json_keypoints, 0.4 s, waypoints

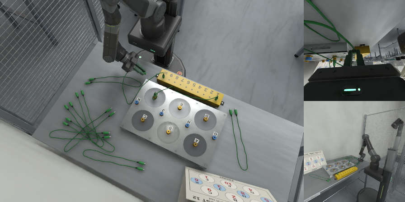R 352 79 57, -4 77 -64, -100 -6 0, 12. Base. Camera 909 418 1195, -34 -17 -93, -44 90 0
{"arm": {"points": [357.0, -12.5, 133.5, 367.8, 80.4, 56.6, 335.5, 78.4, 56.5]}, "base": [0.0, 0.0, 0.000]}

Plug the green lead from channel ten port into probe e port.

{"arm": {"points": [388.1, 70.6, 278.7, 376.8, 140.7, 181.4, 358.6, 131.9, 179.3]}, "base": [-0.1, 0.0, 0.000]}
